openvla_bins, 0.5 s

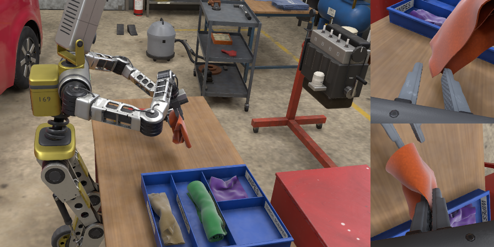R -21 -26 1902, 29 79 55, 93 -37 4, 3. L -33 21 2019, 43 75 -50, -86 19 -47, 29. Base. Camera 1130, 7 -87 -49

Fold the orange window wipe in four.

128 128 128 128 128 128 5 134 135 118 130 105 115 67 128 128 128
